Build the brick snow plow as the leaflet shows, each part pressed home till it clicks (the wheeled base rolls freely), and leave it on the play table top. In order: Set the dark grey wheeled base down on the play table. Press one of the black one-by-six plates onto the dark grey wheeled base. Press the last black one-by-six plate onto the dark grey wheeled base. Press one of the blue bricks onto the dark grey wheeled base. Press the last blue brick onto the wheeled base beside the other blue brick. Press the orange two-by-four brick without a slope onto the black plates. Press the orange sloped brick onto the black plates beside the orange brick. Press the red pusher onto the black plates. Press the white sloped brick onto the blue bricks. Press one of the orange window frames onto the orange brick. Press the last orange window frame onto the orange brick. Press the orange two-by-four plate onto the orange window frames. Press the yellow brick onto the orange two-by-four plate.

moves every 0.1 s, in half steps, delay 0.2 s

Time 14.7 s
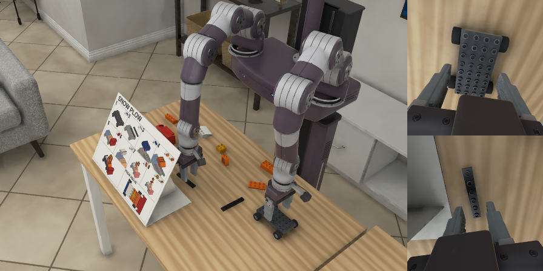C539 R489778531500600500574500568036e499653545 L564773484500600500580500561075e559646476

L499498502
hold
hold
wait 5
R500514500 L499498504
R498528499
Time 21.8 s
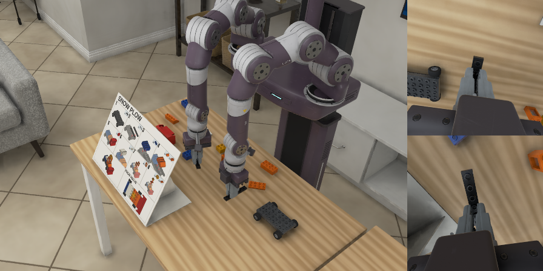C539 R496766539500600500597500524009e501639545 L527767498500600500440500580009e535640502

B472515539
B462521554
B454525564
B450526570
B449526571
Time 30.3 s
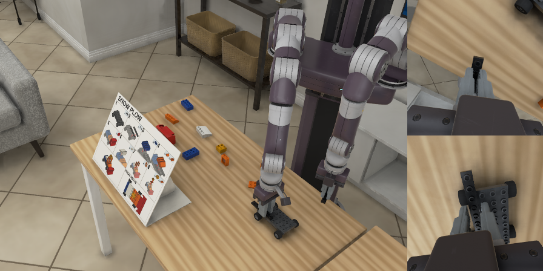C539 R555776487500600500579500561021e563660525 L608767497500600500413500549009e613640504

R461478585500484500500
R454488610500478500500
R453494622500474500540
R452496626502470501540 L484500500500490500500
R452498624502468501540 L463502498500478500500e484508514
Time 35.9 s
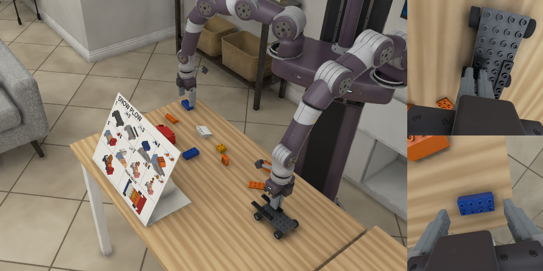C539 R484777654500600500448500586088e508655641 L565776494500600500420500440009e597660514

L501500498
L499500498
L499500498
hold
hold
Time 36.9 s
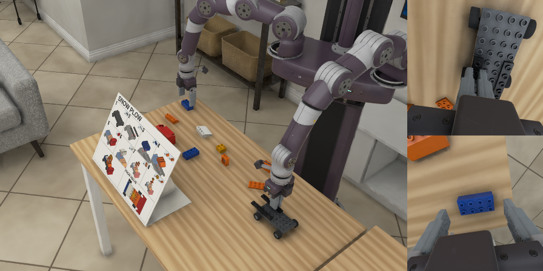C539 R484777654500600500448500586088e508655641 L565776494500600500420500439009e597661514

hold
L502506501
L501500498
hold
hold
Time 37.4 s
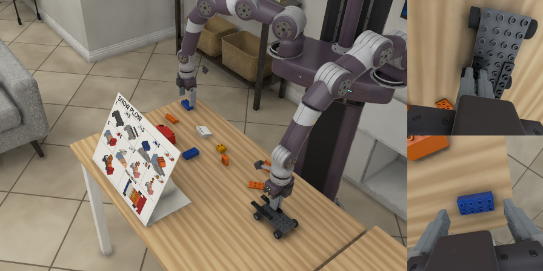C539 R484777654500600500448500586088e508655641 L565777494500600500420500439009e597661514

hold
hold
L502500501498500501515
L502500501498500501512
L502500501500500500500
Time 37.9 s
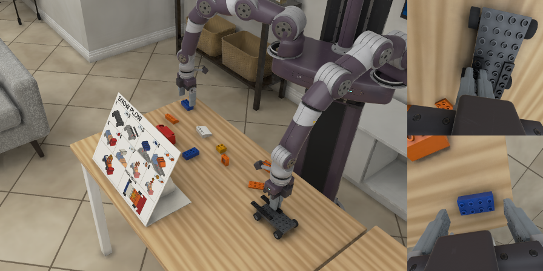C539 R484777654500600500448500586088e508655641 L565777494500600500420500439022e597661514

hold
R502500501 L504494501500502500500
R501514502 L512480508500508500500
R503526505499502502500 L527464516500518500500
R503528503 L555458535500540500500
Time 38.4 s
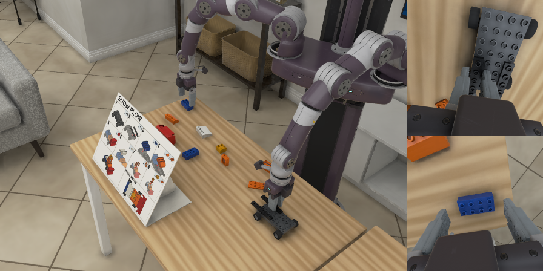C539 R484778654500600500448500586088e508656641 L565775494500600500419500441021e597659515

R502522501501500502463 L581460553500562500500
R502512501502500501500 L595466561500576500500
L598472559501580498540
L599480562501582498540
R502498499 L599486564502582499540
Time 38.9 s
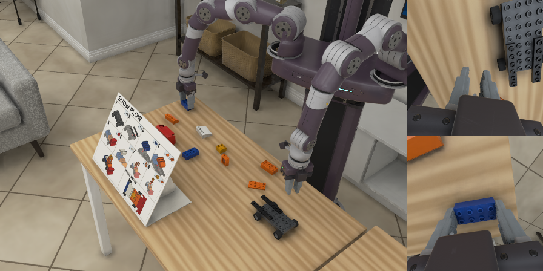C539 R484783655500600500449500586063e509662641 L585766506499600499400499491022e601642517

L595490563502572499536
L584494556501558498500
L564506540501536498500
L541514525501518498500
L522512512
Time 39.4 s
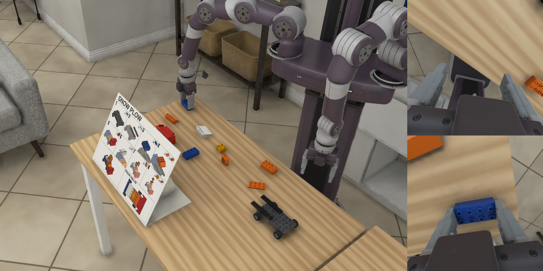C539 R484783655500600500449500586063e509661641 L606764521499600499412500547089e608637521

hold
hold
hold
hold
hold
R502498499
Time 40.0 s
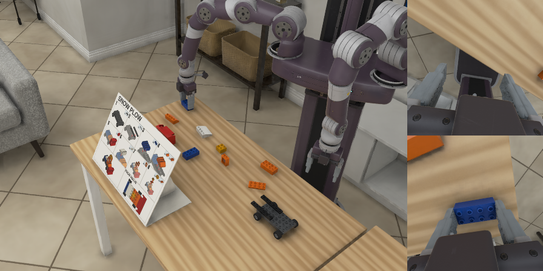C539 R484783655500600500449500586063e509661641 L609766522500600500413500549089e608639521

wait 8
R504476493e491472502
R510454480
R525444447498498499500
R541452416498498499500
R549464403
R548478405
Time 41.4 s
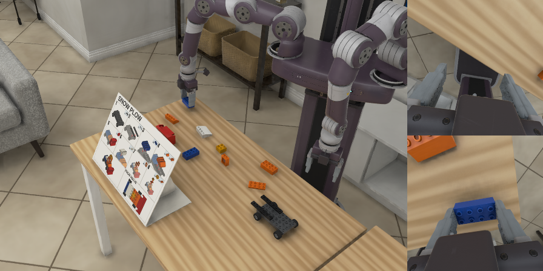C539 R487774647499600500448500586063e506649636 L609766522500600500413500549089e608639521

R548486399499498498500
R553492388
R557496379498498499500
R562496376498496501500
R565496375
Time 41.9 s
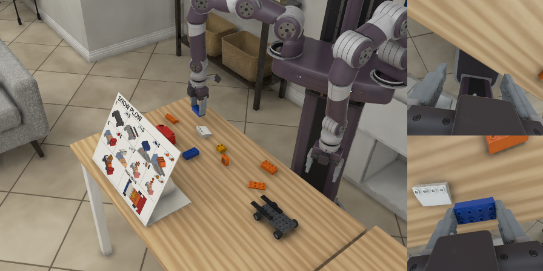C539 R499770620500600501448499585063e502643616 L609766522500600500413500549089e608639521

R564496376498498499500
R564498376498496499500
R562496378
R562496378
R558496377496496499500
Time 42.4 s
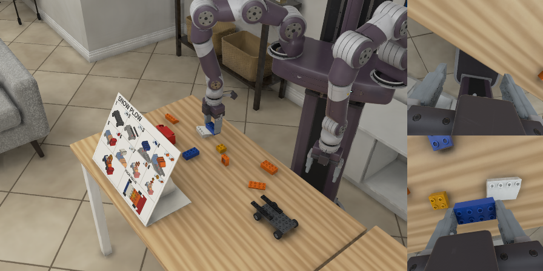C539 R515770588499600501445498584063e505644580 L609766522500600500413500549089e608639521

R558496377
R559496375496496499500
R558498377
R557498379498496499500
R559496379
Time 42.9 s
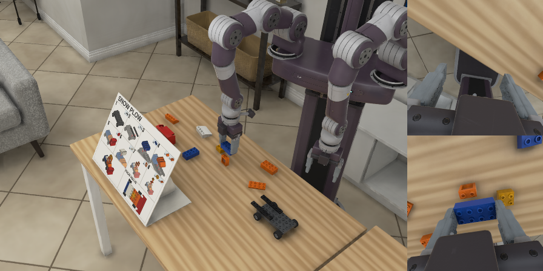C539 R530769556499600501443499582063e526642547 L609766522500600500413500549089e608639521

R559494379499498498500
R557492381499498498500
R556492376
R554492376498496499500
R555492374
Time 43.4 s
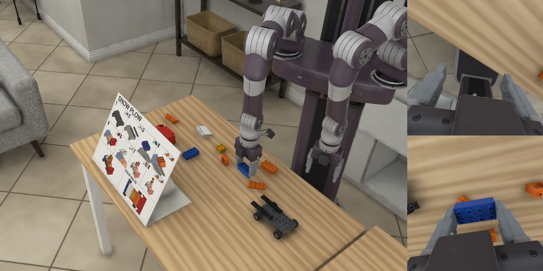C539 R544768525500600501441500581063e549641531 L609766522500600500413500549089e608639521

R561494373
R563498372498498499500
R560502375
R550504389
R541510410
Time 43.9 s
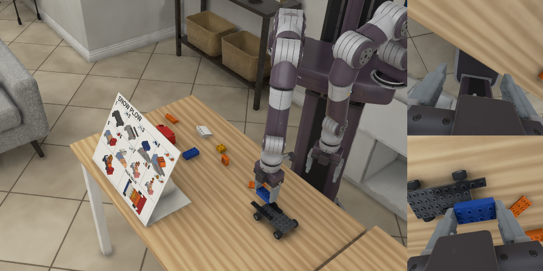C539 R559767492499600501440499580063e566650524 L609766522500600500413500549089e608639521

R529516439
R518518465
R508510486
hold
hold
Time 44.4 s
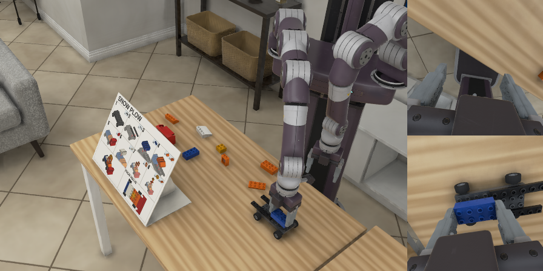C539 R567771475500600501439499580063e571664523 L609766522500600500413500549089e608639521

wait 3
R499498502
hold
hold
R496504501500498500500
R492510500
R494512500
R498508501
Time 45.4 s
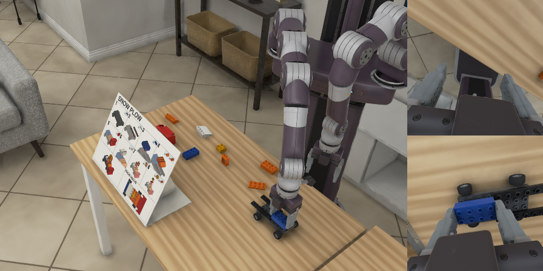C539 R566772475500600500439500579063e570666523 L609766522500600500413500549089e608639521

R499506504
R498504506
R500504506
R504504507
R506506508
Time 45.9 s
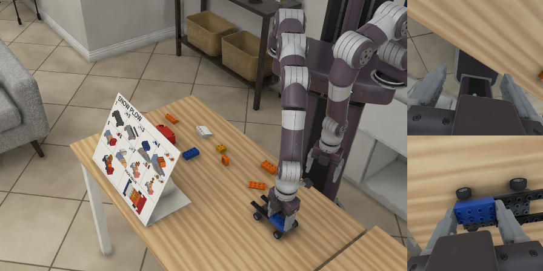C539 R565774475500600500439500579063e570667524 L609766522500600500413500549089e608639521

R506506508
hold
hold
hold
R502510509
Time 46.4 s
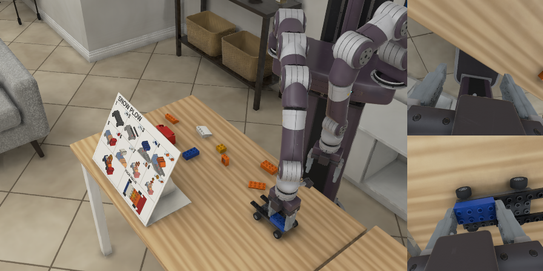C539 R566774475499600500439500579063e571667524 L609766522500600500413500549089e608639521

R499516510502500499500
R501522513
R501528513
R503528513
R503520511
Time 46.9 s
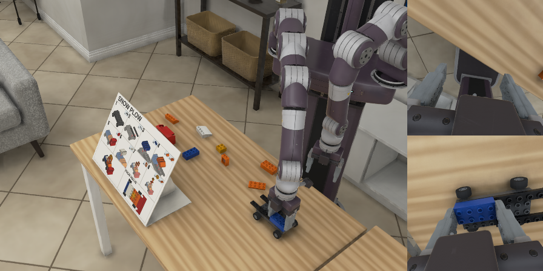C539 R566775475500600499439500579063e570668524 L609766522500600500413500549089e608639521

R502510507
R501500502502500501500
R501498502
R501498502500500500500
hold
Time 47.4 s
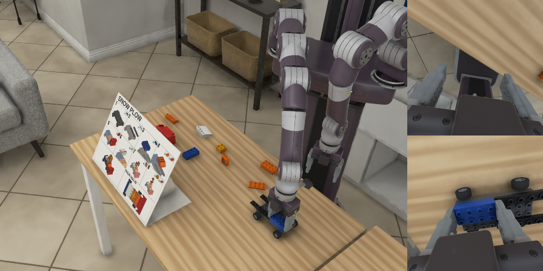C539 R566775475500600500439500579063e570668524 L609766522500600500413500549089e608639521

hold
hold
hold
hold
R501496502500500500514
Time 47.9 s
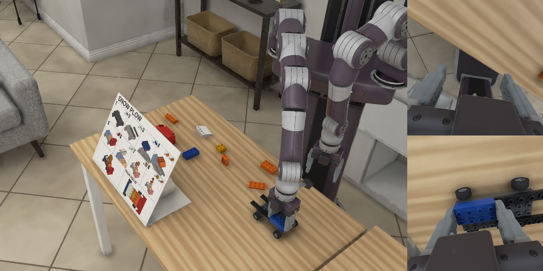C539 R566775475500600500439500579063e570668524 L609766522500600500413500549089e608639521

R501498502500500500512
hold
R499498502
R497486503500498500500 L501488502
R495470509500496500500 L501468502
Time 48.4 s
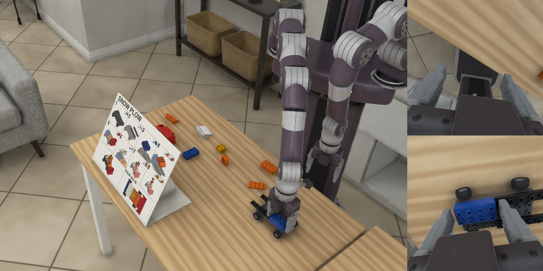C539 R566775475500600500439500579075e570668524 L609766522500600500413500549089e608639521

R478462529500490500500 L501456504
R452468562502478501500 L503456505
R432480585502466501500 L501468502
R420494597500458500500 L499484502
R417502600500452500513
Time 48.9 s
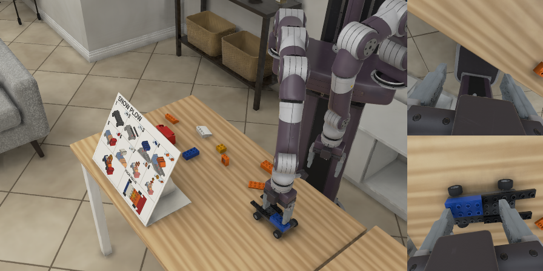C539 R559769484500600500430500571075e564653524 L610758522500600500413500549089e610630523

R419502600502448501500
R421502601502446501500
R422504605502444501500
R419504607502442501500
R418504604501440502500
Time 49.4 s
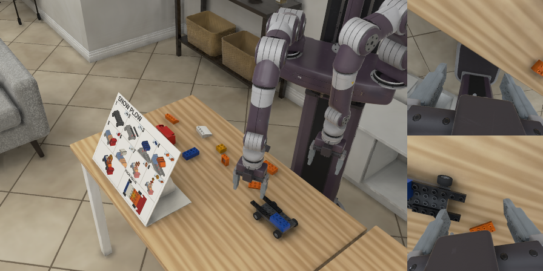C539 R538769509500600499406501534088e545645532 L609757522500600500413500549089e610630523

R417504602501440502500
R419504600502442501500
R419506600502444501500
R417506602502446501500
R414506603500448500500
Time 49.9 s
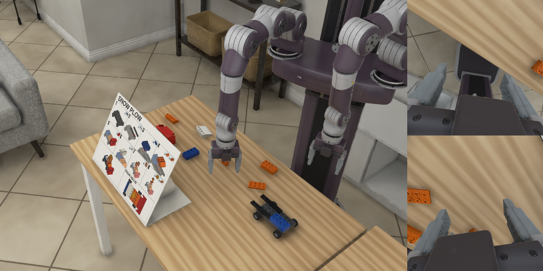C539 R517770535500600500402500482088e524645547 L609757522500600500413500549089e610630523

R413506601500454500500
R419510594500462500500
R427512580499472502500
R445516564499482502500
R466520543
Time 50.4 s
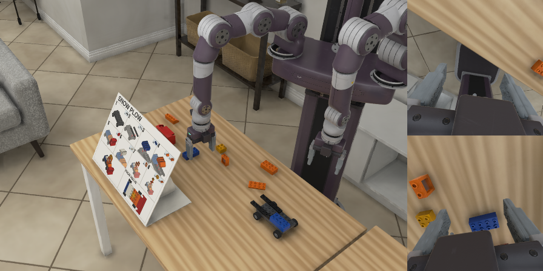C539 R496773561501600500417501444088e507647569 L609757522500600500413500549089e610630523

R482518522
R494510509
hold
hold
hold
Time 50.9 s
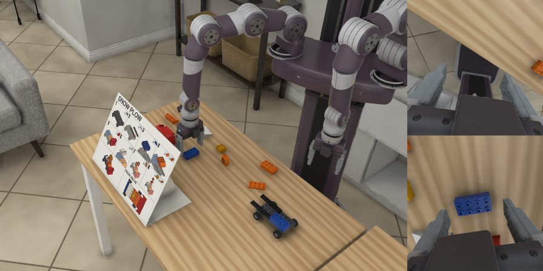C539 R489777569500600500420500440088e504651575 L609757522500600500413500549089e610630523

R504498501500498500500
R504500501
R506512502500500500500
R510522503
R508524502
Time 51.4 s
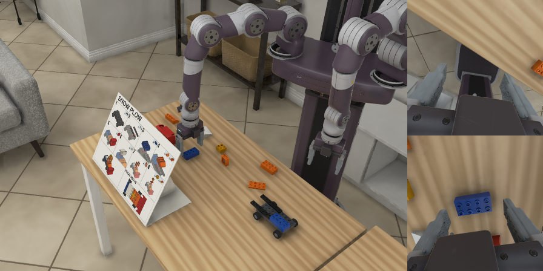C539 R489777569500600500421500439088e504652574 L609757522500600500413500549089e610630523

R503518503
R501510502
hold
hold
R502498501500500500463
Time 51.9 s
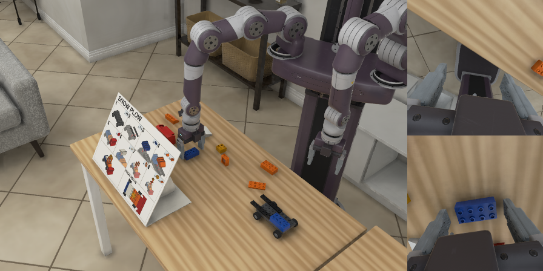C539 R490783569500600500421500439088e504657575 L609757522500600500413500549089e610630523

hold
hold
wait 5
R504496499
hold
hold
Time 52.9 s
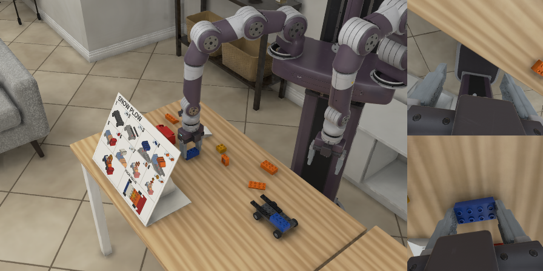C539 R490783569500600500421500439063e504657575 L609757522500600500413500549089e610630523

R502498501
hold
R502496499
R510482492500496500500
R522470479500490500500
R545466454499480502500
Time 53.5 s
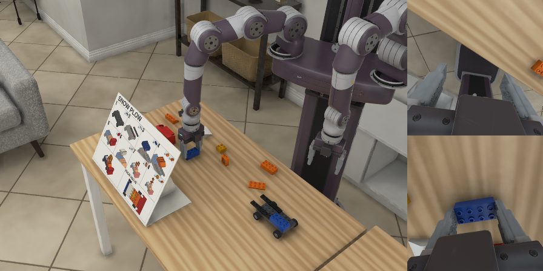C539 R491781568500600500421500439063e504655574 L609757522500600500413500549089e610630523

R571470430500470500500
R583474415500460500500
R586478411502454501500
R590480410502450501500
R593482409502446501500
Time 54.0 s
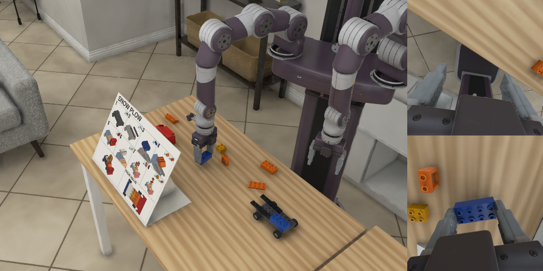C539 R508774551500600500442500419063e515648556 L609757522500600500413500549089e610630523

R593486409502444501500
R591486408500442500500
R592484411500440500500
R594484411500440500500
R595482410498442499500
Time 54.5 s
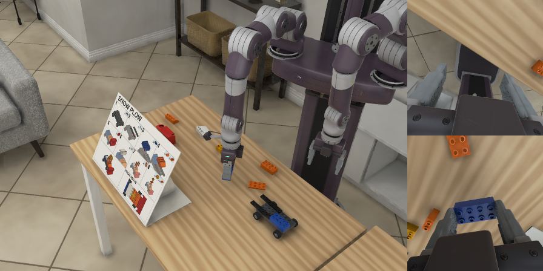C539 R530770526500600501489501401063e537644537 L609757522500600500413500549089e610630523

R591480407499444498500
R589480408499446498500
R588484410499448498500
R588488410499452498500
R587490409498456499500
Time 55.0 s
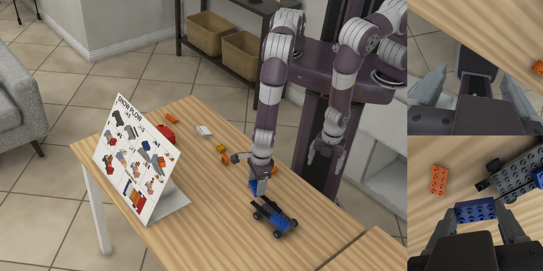C539 R551766505499600501533501406063e556643528 L609757522500600500413500549089e610630523

R578496417498466499500
R569504429499476498500
R551512449499488498500
R534518468
R517512484
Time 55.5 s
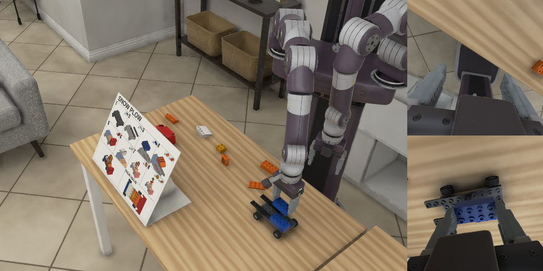C539 R572766483500600501561501421063e574652523 L609757522500600500413500549089e610630523

hold
R500498500
hold
hold
hold
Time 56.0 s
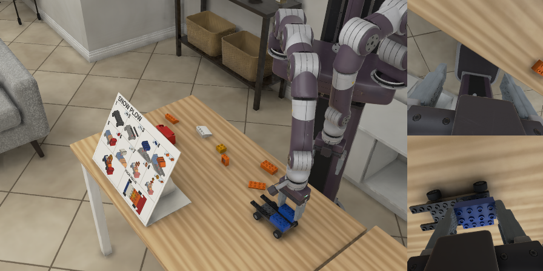C539 R574768481500600500561500421063e575655523 L609757522500600500413500549089e610630523

R499498502
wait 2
R498502501500498500500
R498504501
R498510501
R499512502
R501514502
R501514502
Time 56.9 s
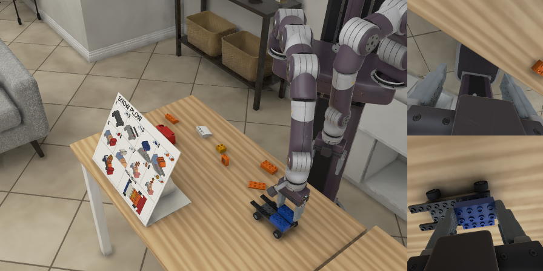C539 R573770481500600500562500421063e575658523 L609757522500600500413500549089e610630523

R499512502
R499508502
R499506504
R498504506
R497502503
